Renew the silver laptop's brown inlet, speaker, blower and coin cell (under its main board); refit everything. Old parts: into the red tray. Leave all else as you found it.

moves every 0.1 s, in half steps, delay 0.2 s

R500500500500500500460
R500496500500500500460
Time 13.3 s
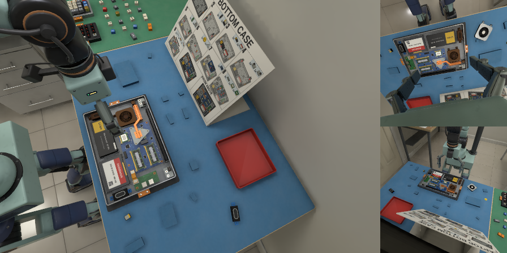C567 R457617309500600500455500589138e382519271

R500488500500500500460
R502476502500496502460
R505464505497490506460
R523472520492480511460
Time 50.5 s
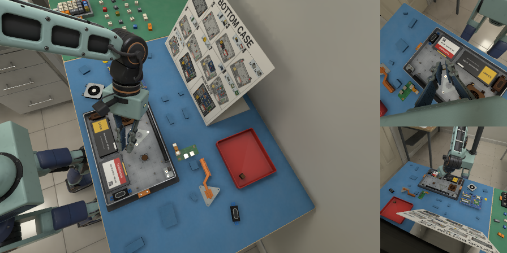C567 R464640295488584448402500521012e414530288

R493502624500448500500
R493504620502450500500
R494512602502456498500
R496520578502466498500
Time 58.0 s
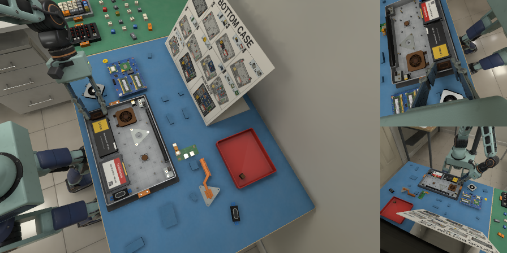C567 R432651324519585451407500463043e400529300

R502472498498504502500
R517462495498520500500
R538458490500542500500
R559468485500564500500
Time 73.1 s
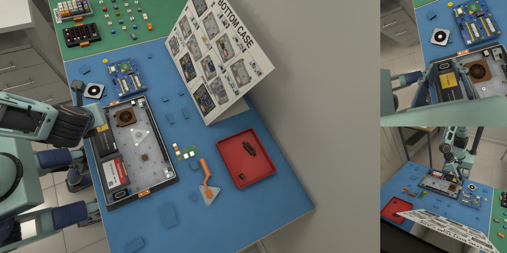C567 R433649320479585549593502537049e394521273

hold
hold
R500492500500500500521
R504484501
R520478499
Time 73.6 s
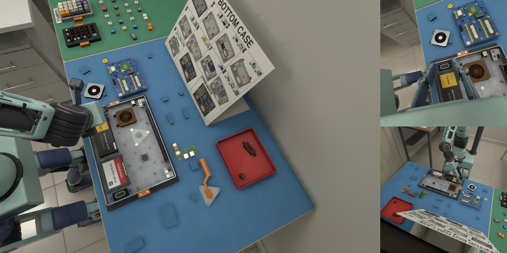C567 R434647320479585549593502537049e393521273

R543476499500500498500
R573484497
R595496499500500498500
R589516500
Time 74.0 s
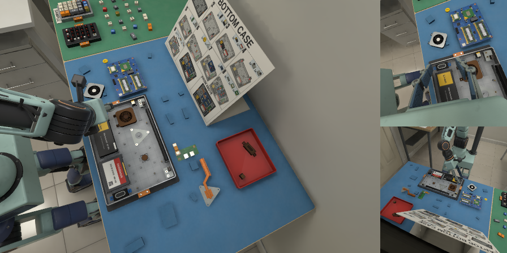C567 R437644320479585549593501537070e392521272

R567530498
R536532500
R512524500
R500512500
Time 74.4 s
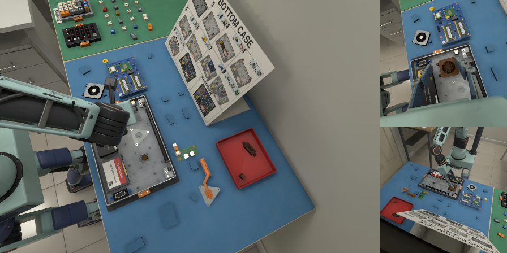C567 R456645320480585549593501537070e407525276

hold
hold
hold
hold
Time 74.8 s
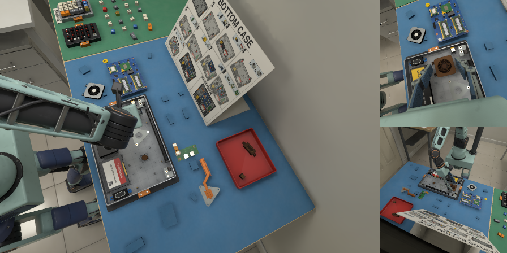C567 R458649320480585549593500537070e410527276

R499502504
R497506506498500500500
R497510504
R500512502
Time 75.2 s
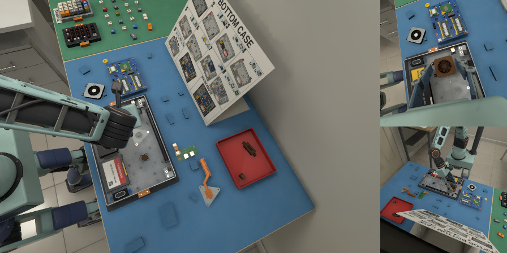C567 R458649320480585549593500537070e410527276

R500512500
R500508500
R500504500
R500502500
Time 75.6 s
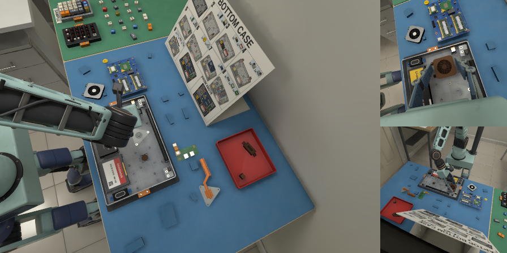C567 R457651321480585548593500537070e411527277

hold
hold
R500500500500500500485
hold
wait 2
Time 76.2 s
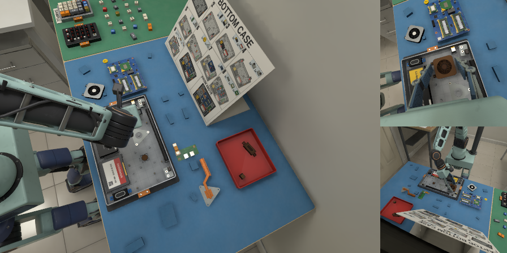C567 R457652321480585548593500537070e412527277

hold
hold
R500500500500500500493
R500500500500500500504
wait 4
R500494500
R500486500
R500478500
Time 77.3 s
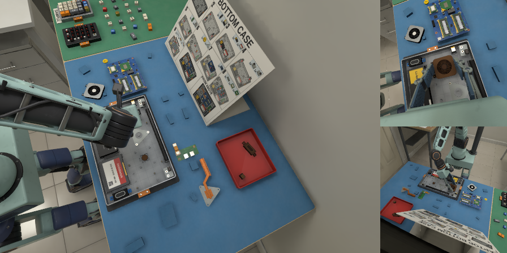C567 R457652321481585549593500537061e412527277

R502472498500502500500
R517462493500508500500
R539458486500514500500
R571466475500522500500
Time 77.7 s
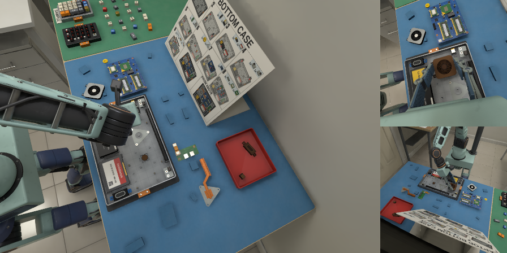C567 R458647321481585549593500536061e409526276

R599482465500530500500
R616492457502536500500
R618498458502536500500
R616500457500536498500
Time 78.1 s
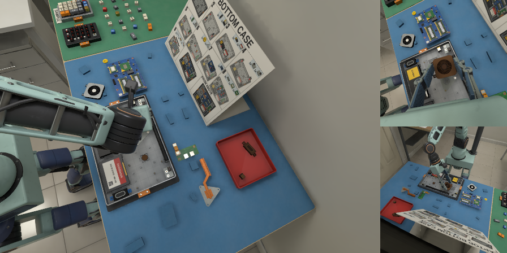C567 R472640315489585551598500521061e410527275

R618500458500536498500
R620498458500538498500
R620500456500538498500
R618500458500538498500
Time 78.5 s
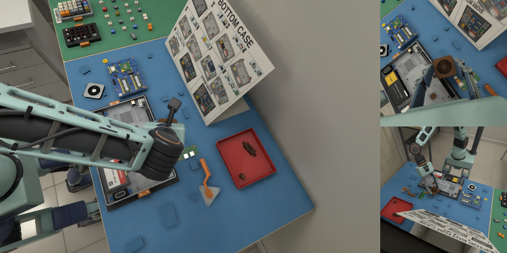C567 R498640306502585552600501494061e422533274

R618500458500538498500
R618500458500538498500
R620500456501538496500
R612504459499536496500
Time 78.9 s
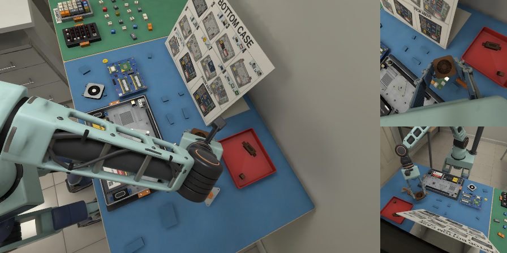C567 R523640296516585550594501467061e434541274

R601510463500532498500
R577516474500524498500
R551522484500516498500
R523520494501510496500
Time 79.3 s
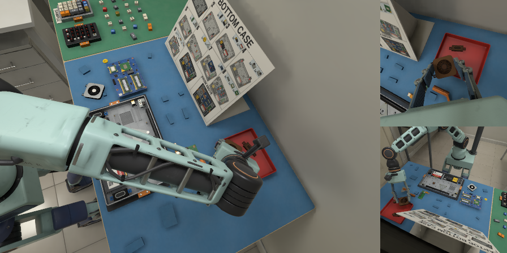C567 R548641287528585544583501444061e446553273

R507516497
R500508500
hold
hold
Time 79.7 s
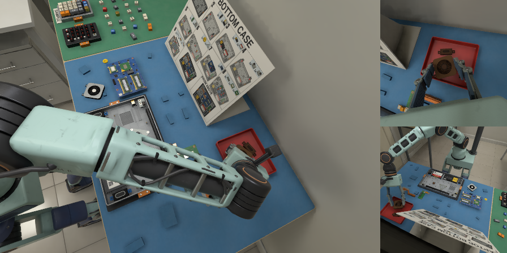C567 R554645284533585542578500437061e449558272

R500500500
R500502500
R502516500
R502530500
R502534500498500500500
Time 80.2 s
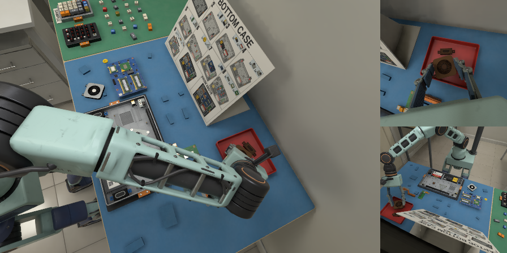C567 R554646285533585541578500437061e449558272

R500530502
R499522504
R500516500
hold
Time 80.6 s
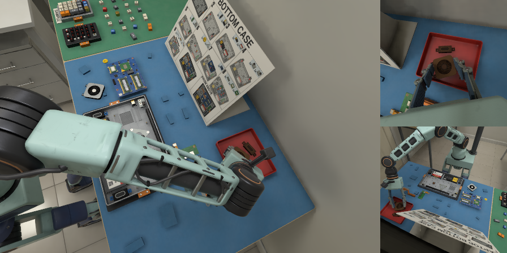C567 R555652285533585541578500438061e451560273

hold
hold
R500500500
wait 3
R500502500500500500514
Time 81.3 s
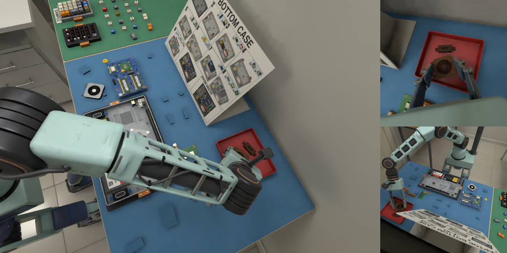C567 R555654285533585541578499438061e451561273

R500504500500500500511
R498504498
hold
hold
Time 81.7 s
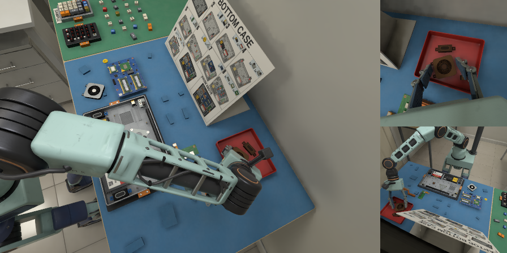C567 R555654285533585541578500438072e451561273

hold
R500476502
R495454503500496500500
R472448514500484500500
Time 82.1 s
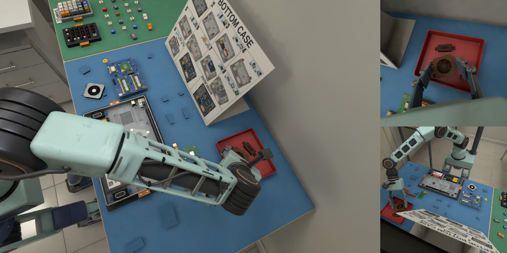C567 R554654285533585541578500438072e451561272

R443460528500472502500
R412472545500460500500
R392486554500450500500
R384496559500446502500
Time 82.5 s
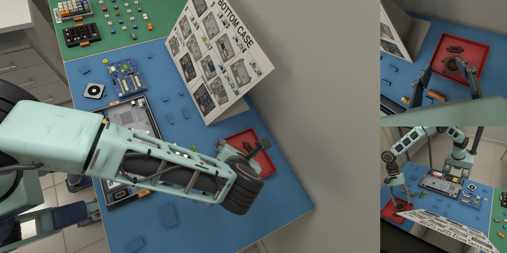C567 R546644289527585545587499450072e447555272

R381500560500444502500
R379500560500444502500
R379502560500444502500
R380502558500444502500
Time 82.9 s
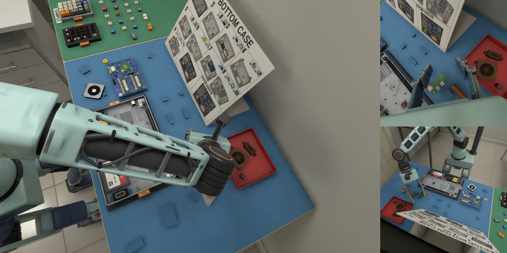C567 R521643302508585552599499487072e438545273

R380502558502444502500
R382500558501446504500
R382500558499444504500
R381500560500444502500
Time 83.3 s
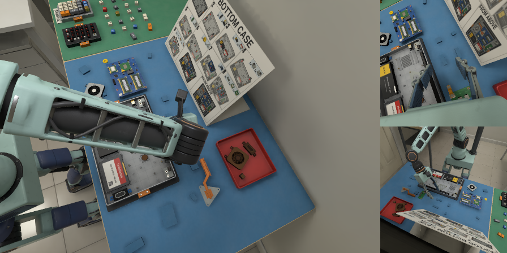C567 R495643315486585551596499528072e430538276

R384500559500446502500
R384500557500446502500
R382502556500446502500
R380500558500446502500
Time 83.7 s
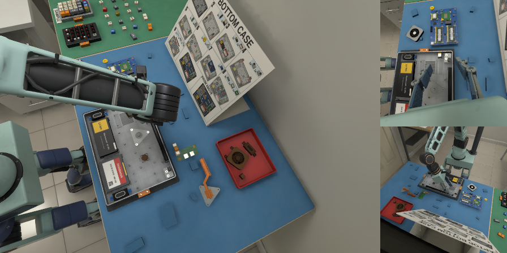C567 R472643326469585542580499560072e423534281

R384500557500446502500
R386502557500446500500
R388508555500448500500
R408520544500456502500
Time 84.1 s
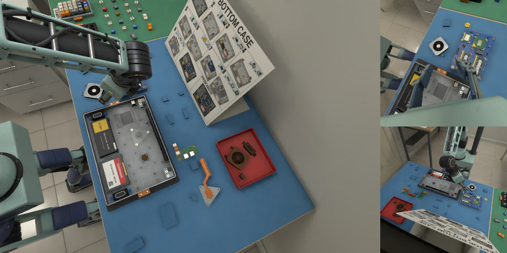C567 R443643340453585524545500589072e416531286

R435532530500466502500
R465532517500482502500
R487524506502494500500
R500514500
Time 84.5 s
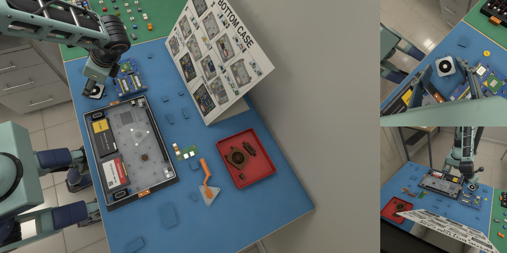C567 R426648349448585508516501599072e414532294

R502504500
hold
hold
hold
R502502498
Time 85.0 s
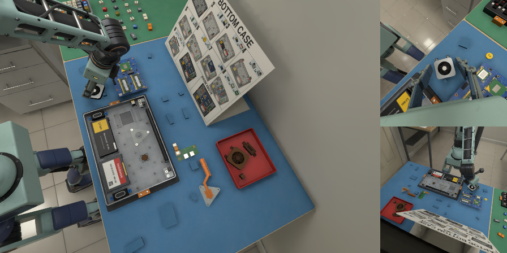C567 R425650349448585508515500599072e415533295

R504506499498502500500
R502514498
R500518500
R500514500
R500508500
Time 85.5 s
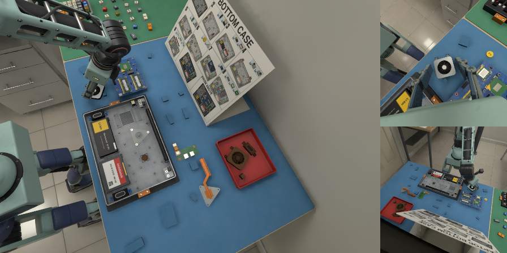C567 R426652349448585508516500599072e416534296

R500504500
hold
hold
R500500500500500500483
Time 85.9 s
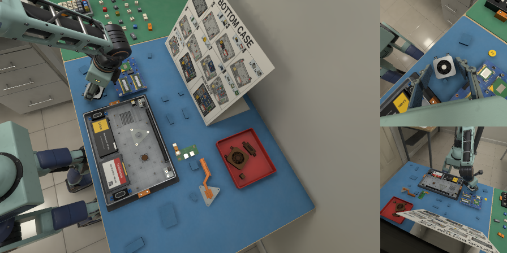C567 R425654349448585508516501599072e417535297

hold
hold
hold
hold
hold
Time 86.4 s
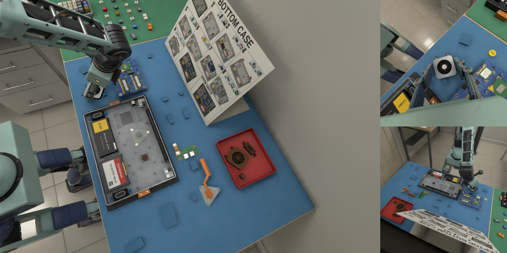C567 R425654349448585508516501599061e417535297

R500500500500500500493
R500500500500500500504
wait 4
R500482498
R503464496500498500500
R516452486500490500500
R535454471500478500500
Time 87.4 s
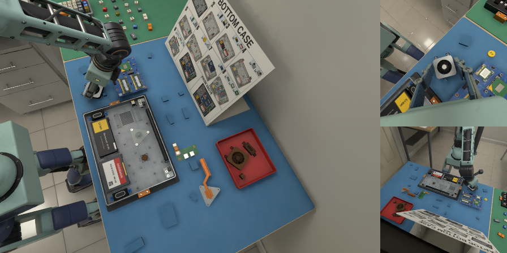C567 R426651349448585508516500599061e416534296

R565464445500466500500
R586480428500460502500
R598494418500456502500
R594506419498458500500
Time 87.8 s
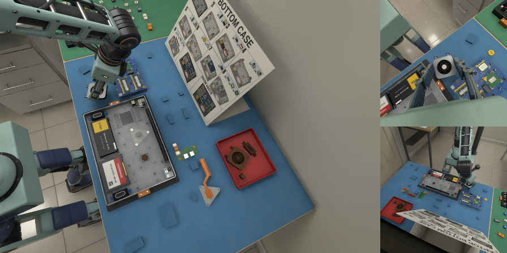C567 R436642340448585498496500600061e416533294

R581516434498462500500
R562526451498470500500
R535528471500482498500
R512524490500494498500
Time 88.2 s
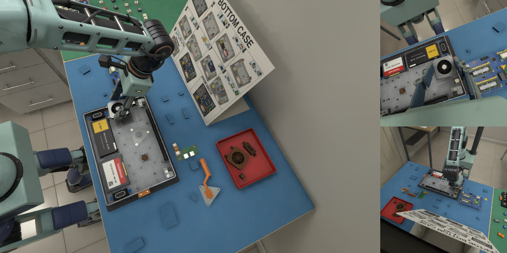C567 R453643326449584485470499596061e426539293

R500514500
hold
hold
hold
